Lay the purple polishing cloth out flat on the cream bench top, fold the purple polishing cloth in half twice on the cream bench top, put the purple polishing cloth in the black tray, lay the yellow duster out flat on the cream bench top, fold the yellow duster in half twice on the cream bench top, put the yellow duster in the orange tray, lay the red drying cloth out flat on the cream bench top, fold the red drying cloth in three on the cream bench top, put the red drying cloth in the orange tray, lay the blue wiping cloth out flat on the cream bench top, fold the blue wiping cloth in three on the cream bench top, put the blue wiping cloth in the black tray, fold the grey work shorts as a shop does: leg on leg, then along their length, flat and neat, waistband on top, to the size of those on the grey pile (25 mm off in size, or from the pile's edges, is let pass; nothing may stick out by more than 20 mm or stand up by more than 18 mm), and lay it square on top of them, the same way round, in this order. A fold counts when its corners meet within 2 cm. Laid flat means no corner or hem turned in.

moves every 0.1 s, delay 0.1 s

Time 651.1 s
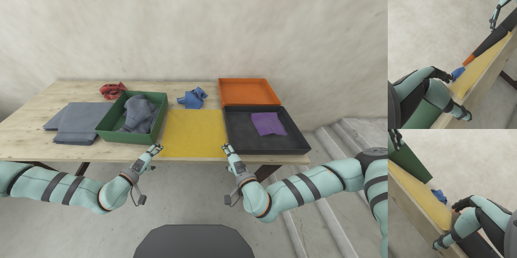C550 R533622311485575564483434573079t513494604i517585605m503585605e609574279 L461622312527575560468566432079t513506604i518415606m503414605e380563271 E500540

R500519496508503502500 L500514500508500496500
R500520498507502501500 L502513503507500497500
R500517498505502501500 L503511504504500498500
R500513499503501501500 L502509504502500499500
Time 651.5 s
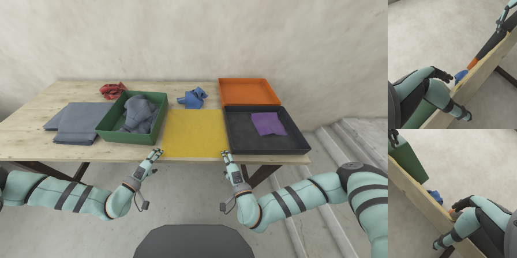C550 R532629310486566574488425565079t513494604i517585605m503585605e606585276 L461628312532566568472575440079t513506604i518415606m503414605e382572270 E500540

R502510499 L502506503
R504507498 L501504502
R505504498e504501494
R505503497
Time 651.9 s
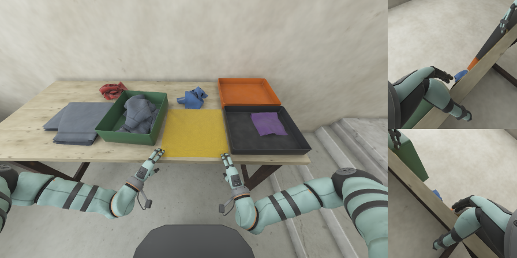C550 R533634309486564576489423563079t513494604i517585605m503585605e605588274 L462631313532564570473577442079t513506604i518415606m503414605e384575270 E500540

R506503496 L501501499
R507502497
R507503497
R506503497
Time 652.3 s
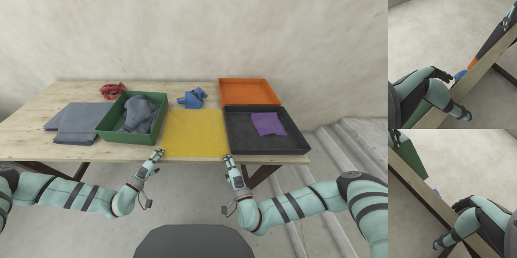C550 R536635309486564575489423563079t513494604i517585605m503585605e608588272 L462631313532564569473577442079t513506604i518415606m503414605e384575270 E500540

R505502497
R504502497
Rm500499500
R501501499
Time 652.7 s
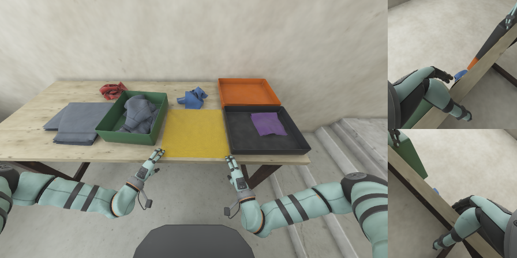C550 R538635308486564576489423563080t513494604i517586605m503586605e609587271 L462631313532564569473577442079t513506604i518415606m503414605e384575270 E500540

Rm500498500
Ri501498501
hold
hold
hold
